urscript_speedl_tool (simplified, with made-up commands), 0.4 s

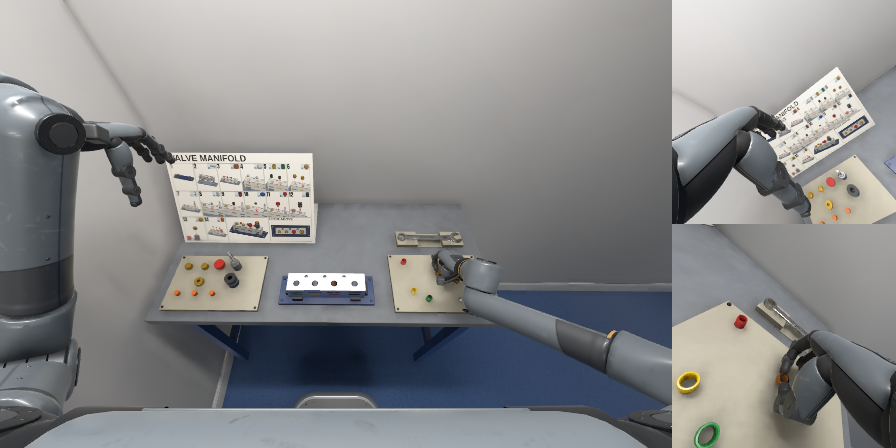R 338 739 380, 0 100 0, 0 0 100, 4, tips 17 31 107, 25 59 109, 6 44 68, -13 41 60. L -355 316 366, 0 100 0, 0 0 -100, 96, tips 17 13 122, 29 -106 123, 6 -107 125, -18 -107 121. Base. Head 0 52. Camera 752, 0 78 62, 100 0 0

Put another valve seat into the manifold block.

right: speedl(in_tool([0.095, -0.012, -0.076, 0.00, 0.00, 0.00]), a=5)
right: rq_move(255)
right: set_thumb([0.000, 0.000, 0.000])
right: set_index([0.000, 0.000, 0.000])
right: set_middle([0.000, 0.000, -0.006])
right: set_ring([0.000, 0.001, -0.002])
left: speedl(in_tool([0.000, 0.000, 0.000, 0.00, 0.00, 0.00]), a=5)
left: rq_move(0)
left: set_thumb([0.000, 0.000, 0.000])
left: set_index([0.000, 0.000, 0.000])
left: set_middle([0.000, 0.000, 0.000])
left: set_ring([0.000, 0.000, 0.000])
set_base([0.000, 0.000, 0.000])
set_head([0.00, 0.00])
